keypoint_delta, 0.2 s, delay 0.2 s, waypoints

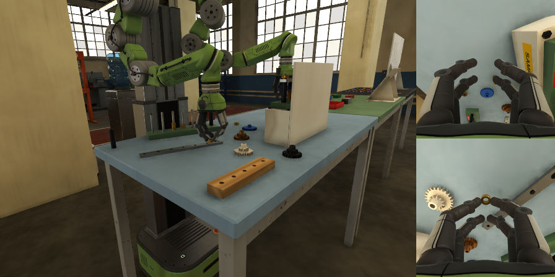R 10 206 764, 2 100 3, -94 0 34, 14, tips 18 -14 147, 18 16 147, -18 10 145, -18 -10 145. L 373 113 1150, 0 100 0, 39 0 -92, 30, tips 18 23 147, 18 -23 147, -18 -23 147, -18 23 147. Base. Camera 1118, -1 27 96, 100 3 0

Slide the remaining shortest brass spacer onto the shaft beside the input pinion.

R489490570486500500518500500t500504498i500496499m500500500r500500500 L500500500499501503503501495t500499500i500500500m500500500r500499500 B500500500
